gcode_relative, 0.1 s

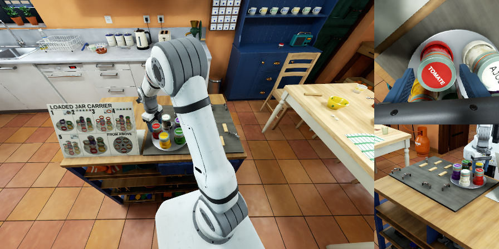R 552 146 112, 1 0 -100, 69 -72 0, 68. Camera 0 127 686, 65 -20 -73, -29 -96 0

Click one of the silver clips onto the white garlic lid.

G91 G1 X0.2 Y0.0 Z4.8 A0.0 B0.0 C1.0 S68.4
